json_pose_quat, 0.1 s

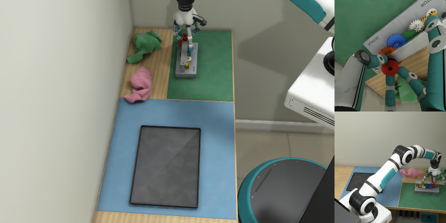R 739 -40 111, 0 0 -100, 84 54 0, 26, tips 0 -22 146, 89 -29 145, 13 17 146, -12 16 147, -89 -29 146. Camera -72 1106 1307, 40 -49 -78, -80 -60 -3
{"arm": {"position": [0.739, -0.040, 0.111], "rotation": [0.001, 0.479, 0.878, 0.000], "gripper": 0.026, "thumb": [0.000, -0.022, 0.146], "index": [0.089, -0.029, 0.145], "middle": [0.013, 0.017, 0.146], "ring": [-0.012, 0.016, 0.147], "little": [-0.089, -0.029, 0.146]}}

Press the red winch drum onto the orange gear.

{"arm": {"position": [0.739, -0.039, 0.110], "rotation": [0.000, 0.480, 0.877, 0.000], "gripper": 0.011, "thumb": [0.000, -0.014, 0.143], "index": [0.089, -0.029, 0.146], "middle": [0.009, 0.012, 0.144], "ring": [-0.007, 0.010, 0.144], "little": [-0.088, -0.029, 0.146]}}
